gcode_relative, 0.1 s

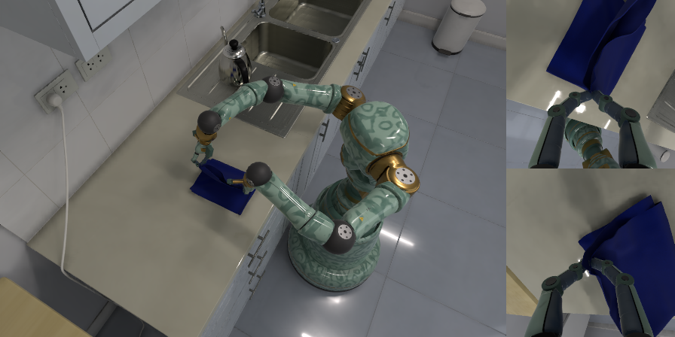R 592 -104 954, 31 11 -94, -89 -31 -33, 0, tips 0 -6 96, 0 4 97. L 478 18 959, 13 -39 -91, -26 -90 35, 0, tips 0 6 96, 0 -2 95. Camera 602 538 1869, -15 -53 -84, -96 28 0

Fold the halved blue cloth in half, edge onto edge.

T1 G91 G1 X4.2 Y4.6 Z-10.3 A0.5 B-0.7 C-2.1 S0.0
T2 G91 G1 X4.8 Y5.8 Z-10.0 A-0.4 B2.0 C1.9 S0.0
